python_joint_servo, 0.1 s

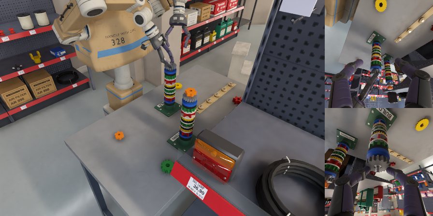R joints 126 2 -96 109 -67 -1 82, 394 20 285, 47 28 -84, -50 87 1, 35, tips 0 -27 145, 0 25 146. L joints 134 46 -92 141 -64 19 55, 310 158 306, 29 -37 -88, 78 62 0, 74, tips 0 46 146, 0 -45 147. Torso joints 577. Base. Camera 987 -646 754, -53 55 -65, 71 70 1
right.servo_j([2.198, 0.035, -1.678, 1.906, -1.169, -0.020, 1.428])
right.gripper.move(0.035)
right.move_thumb(0.000, -0.027, 0.145)
right.move_index(0.000, 0.025, 0.146)
left.servo_j([2.331, 0.811, -1.614, 2.460, -1.110, 0.337, 0.965])
left.gripper.move(0.074)
left.move_thumb(0.000, 0.046, 0.146)
left.move_index(0.000, -0.045, 0.147)
torso.move(0.577)
base.move(0.000, 0.000, 0.000)

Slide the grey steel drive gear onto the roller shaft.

right.servo_j([2.206, 0.037, -1.672, 1.902, -1.175, -0.006, 1.426])
right.gripper.move(0.021)
right.move_thumb(0.000, -0.024, 0.145)
right.move_index(0.000, 0.019, 0.145)
